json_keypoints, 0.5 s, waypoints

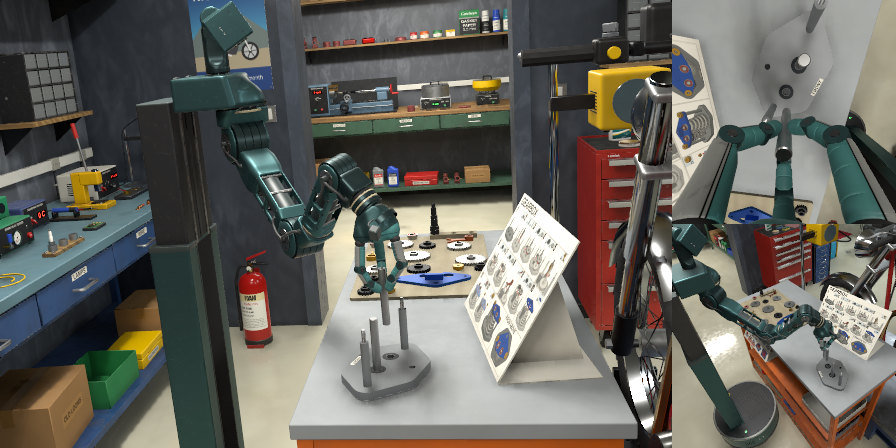R 456 -432 163, 7 -10 -99, -90 41 -10, 9, tips 0 -11 151, 12 7 151, -12 7 151. Base. Camera 605 -1796 633, -16 96 -24, 99 15 -9
{"arm": {"points": [447.5, -420.7, 282.1, 469.2, -438.3, 164.5, 442.6, -426.2, 161.4], "thumb": [0.0, -11.5, 150.9], "index": [11.8, 6.8, 151.1], "middle": [-12.0, 6.9, 151.4]}, "base": [0.0, 0.0, 0.000]}

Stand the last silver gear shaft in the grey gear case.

{"arm": {"points": [454.2, -424.4, 242.8, 477.0, -443.8, 125.5, 449.1, -430.3, 122.0], "thumb": [0.0, 7.9, 139.1], "index": [-15.3, -7.2, 132.0], "middle": [15.1, -6.1, 132.4]}}
